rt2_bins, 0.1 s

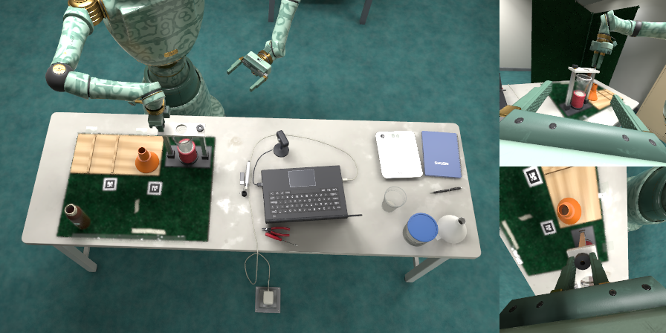R 470 -162 265, -1 -1 -100, -89 45 0, 26. L 409 196 255, 37 -93 2, -93 -37 1, 110. Base. Camera 1413 -251 1801, -38 18 -91, 44 90 0

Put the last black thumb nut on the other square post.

0 128 128 127 128 128 119 254 128 128 128 128 128 128 0 128 128 128
